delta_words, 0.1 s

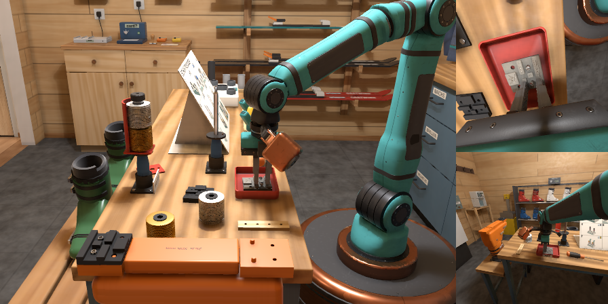R 91 460 960, 0 100 0, 100 0 1, 18. Camera 1292, 0 37 93, 100 -1 0

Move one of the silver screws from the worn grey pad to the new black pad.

R down 3 near 1
